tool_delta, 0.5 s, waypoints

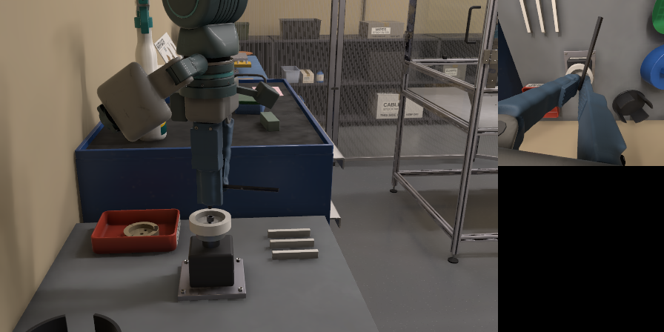R -51 258 608, 0 100 0, -25 0 -97, 4. Camera 392, 0 34 94, 100 0 0

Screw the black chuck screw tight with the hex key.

R500496501500501378496
